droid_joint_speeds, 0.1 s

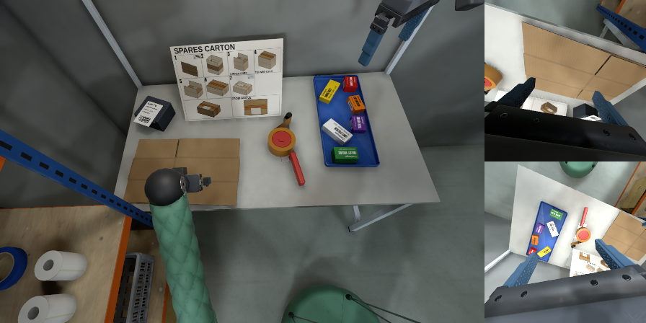R joints 76 59 -55 117 -86 114 -123, 664 -329 500, 0 0 -100, 0 100 0, 110. L joints 25 15 -17 106 28 -99 -6, 809 156 164, 36 -22 -91, 53 85 0, 110. Torso joints 815. Base. Camera 471 139 845, 39 -21 -90, -57 -82 -6

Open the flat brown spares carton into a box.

[0.00, 0.00, 0.00, 0.00, 0.00, 0.00, 0.00, 0.00, 0.00, 0.00, 0.00, 0.00, 0.00, 0.00, 0.00, 0.00, 0.000, 0.101, 0.016, -0.10]
